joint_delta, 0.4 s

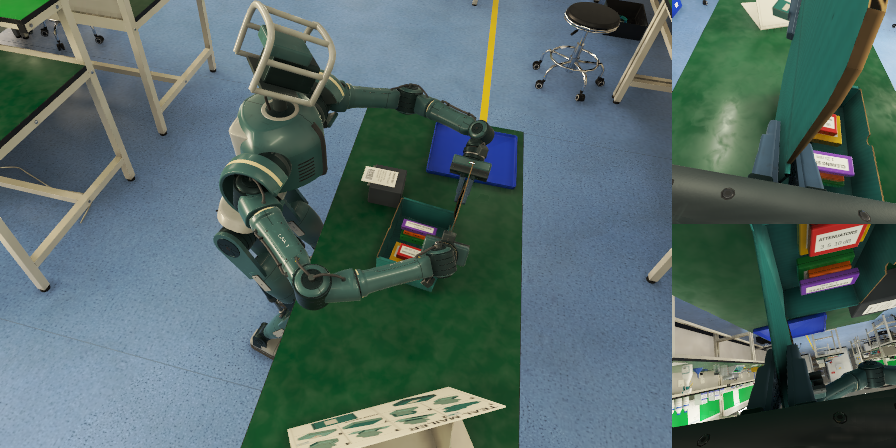R joints 81 40 -78 77 -51 64 -64, 553 -85 197, 1 82 -57, -100 0 -2, 8. L joints 75 38 -67 76 122 -70 -63, 554 89 194, -1 -82 -57, -100 2 -2, 10. Torso joints 330. Base. Camera 538 -976 1215, -21 62 -76, 93 36 3

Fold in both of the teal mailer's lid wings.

R486546502593459426492498 L476545507598461572495491
